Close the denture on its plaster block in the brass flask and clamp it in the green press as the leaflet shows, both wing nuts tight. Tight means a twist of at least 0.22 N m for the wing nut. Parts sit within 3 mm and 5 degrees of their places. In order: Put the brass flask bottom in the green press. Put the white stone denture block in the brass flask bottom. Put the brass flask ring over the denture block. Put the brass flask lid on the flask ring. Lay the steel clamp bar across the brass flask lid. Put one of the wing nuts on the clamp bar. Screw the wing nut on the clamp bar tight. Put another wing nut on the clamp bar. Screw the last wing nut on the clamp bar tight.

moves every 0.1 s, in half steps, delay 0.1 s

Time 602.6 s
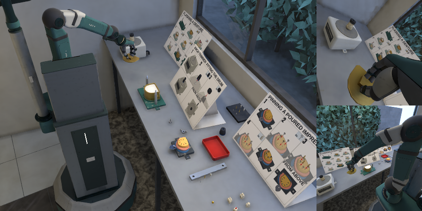C541 R459743639506600499567497575018t515532624i522564625m504565625e384648562

R552496451499518498500
R550494447499518498500
R548496446499518498500
R547496444499518498500
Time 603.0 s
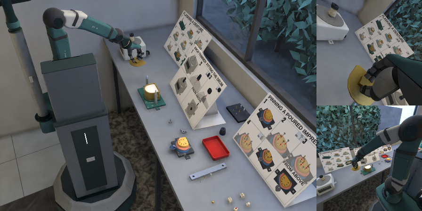C541 R469744629506600498576497565018t515532624i522564625m504565625e384648563

R545498443499518498500
R540498442497516499500
R538500441497516499500
R537500439499518498500
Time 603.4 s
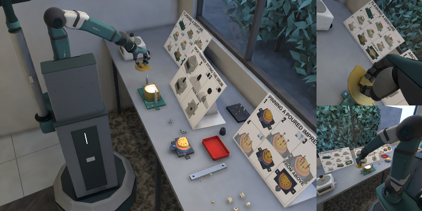C541 R478744618506600496584497555018t515532624i522564625m504565625e385648564

R536500437499520498500
R535500435499518498500
R533504434499518498500
R531508435500518500500
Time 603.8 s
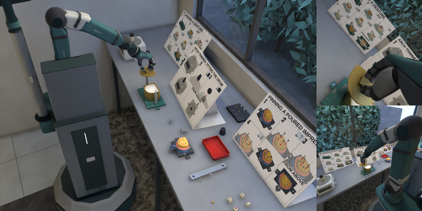C541 R485745605506600496590497543018t515532624i522564625m504565625e387648565

R528518438498516501500
R525530448497514499500
R514546465499510498500
R506554481
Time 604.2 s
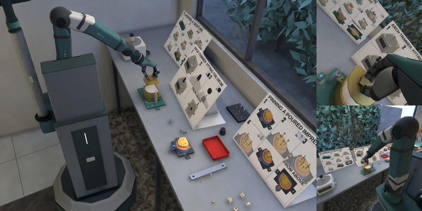C541 R491751594505600495595497532018t515532624i522564625m504565625e391648567

R501544491
R499526496
R497510497
hold
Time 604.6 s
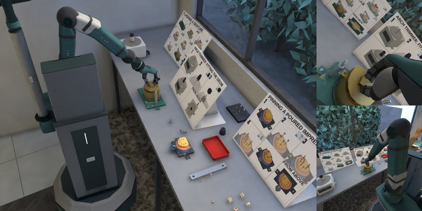C541 R491760593505600495595497531018t515532624i522564625m504565625e398649568

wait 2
R500496500
R500500500
R500502500
R500502500
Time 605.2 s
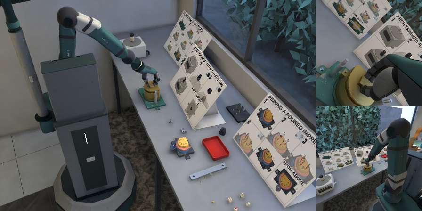C541 R491761593505600495595497531018t515532624i522564625m504565625e399649568

R500500500
R500502500
R500502500
R500502500
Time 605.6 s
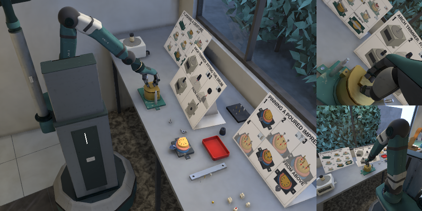C541 R491762593505600495595497531018t515532624i522564625m504565625e400649569

R500502500
R500502500
R502500499
R500500500
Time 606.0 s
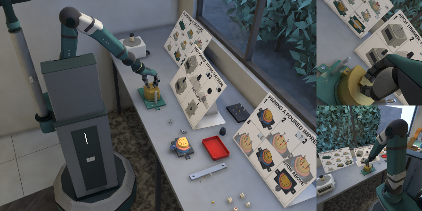C541 R491763593505600495595497531018t515532624i522564625m504565625e401649569

R500502500
R500504500
hold
R500496500
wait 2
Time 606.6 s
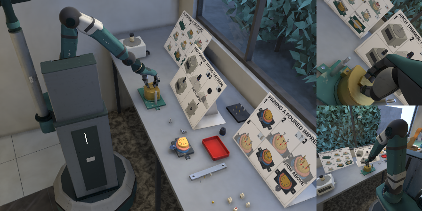C541 R491763593505600495595497531018t515532624i522564625m504565625e401649569

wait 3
R500500500t501520493i499487496m500492497
Rt500505498i500497499m500498499
Rt500498500i500502500m500502500
Rt500497500i500504500m500504500
Rt500493500i500507500m500507500
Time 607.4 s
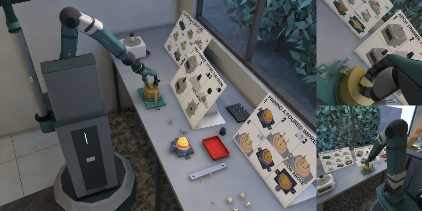C541 R491763593505600495595496531022t515529624i522566625m504567625e401649569

Rt500488500i500510500m500509500
Rt500491500i500506500m500505500
hold
Rt500497500
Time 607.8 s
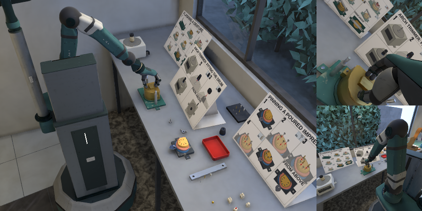C541 R491763593506600495595496531040t515520624i522575625m504575625e401649569

Rt500499500
Rt500500501
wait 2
R500490500
R501474502
R498454505500498500500
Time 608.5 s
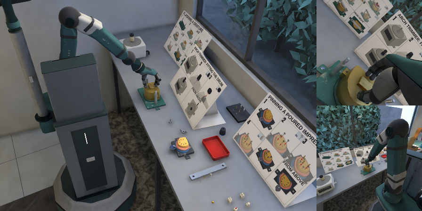C541 R491761593505600495595497531041t515519625i522575625m504575625e400649569

R492440512t500494500i499506500m500506500
R486438526500492500500t500482500i499518500m500518500
R479446540500488500500t500481499i500519500m500519500
R471464554501484502500t500487499
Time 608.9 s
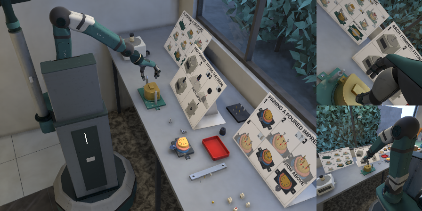C541 R489749597506600495593496535063t515508625i521586625m504586626e391648567

R464482563499480503500
R462490568498478501500i500501500m500501500
R462492570498476501500
R460494571498474501500
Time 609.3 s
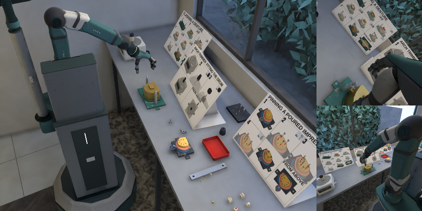C541 R481745609506600494587497549080t515500624i521595625m504594625e386648565

R459496573496474501500
R457496574496472501500
R458498571496472500500
R458500571496472500500
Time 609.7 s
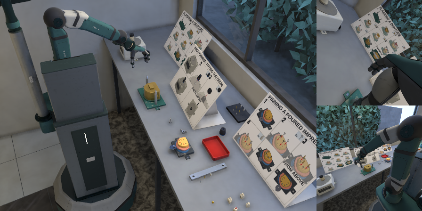C541 R473744624507599492575500566080t515500624i521594625m504594625e385648564

R459500573496472500500
R459500573496472500500
R460500571496474500500
R467502555496480501500
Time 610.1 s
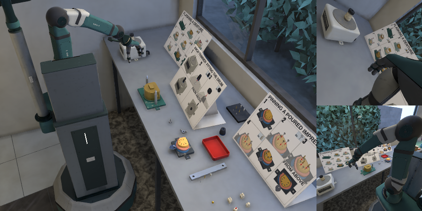C541 R465743638510599490560502580080t515500624i521594625m504594625e387648566

R476502539498486501500
R486502520
R495500508500498500500
R497500503
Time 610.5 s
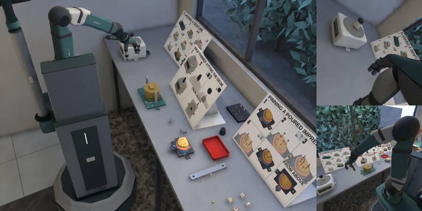C541 R461744644511599489553504585080t515500624i521594625m504594625e389648568

hold
hold
hold
B499500500
B496500500
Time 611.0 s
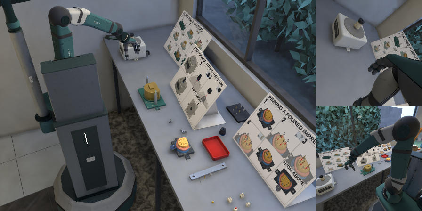C541 R461744644511599489553504585080t515500624i521594625m504594625e390648568

B492500500
B488500500
B484500500
B480500500
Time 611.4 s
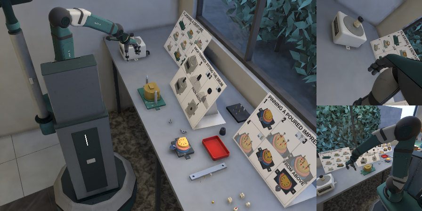C541 R463744641511599489553504585080t515500624i521594625m504594625e391648565

B476500501
B472500501
B469500500
B465500500
